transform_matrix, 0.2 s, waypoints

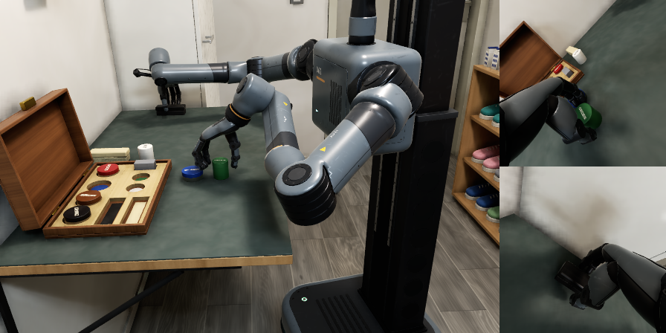R 522 -662 834, 0 0 -100, -27 -96 0, 54, tips 17 12 124, 27 82 125, 6 82 125, -16 82 121. L 412 -37 844, 0 0 -100, -89 45 0, 59, tips 17 -9 124, 27 -84 125, 6 -85 124, -16 -85 121. Base. Camera 535 991 1296, -18 -89 -41, -98 21 -4
right matrix: 0.964 -0.267 -0.001 0.522 -0.267 -0.964 -0.002 -0.662 -0.001 0.002 -1.000 0.834; gripper: 0.054; thumb: 0.017 0.012 0.124; index: 0.027 0.082 0.125; middle: 0.006 0.082 0.125; ring: -0.016 0.082 0.121
left matrix: -0.448 -0.894 -0.001 0.412 -0.894 0.448 0.000 -0.037 0.000 0.001 -1.000 0.844; gripper: 0.059; thumb: 0.017 -0.009 0.124; index: 0.027 -0.084 0.125; middle: 0.006 -0.085 0.124; ring: -0.016 -0.085 0.121
base: 0.000 0.000 0.000

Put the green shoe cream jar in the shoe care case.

right index: 0.027 0.081 0.125; middle: 0.006 0.081 0.124
left matrix: -0.447 -0.894 -0.001 0.412 -0.894 0.447 0.000 -0.037 0.000 0.001 -1.000 0.844; gripper: 0.043; thumb: 0.017 -0.019 0.124; index: 0.026 -0.075 0.125; middle: 0.006 -0.074 0.124; ring: -0.015 -0.075 0.121
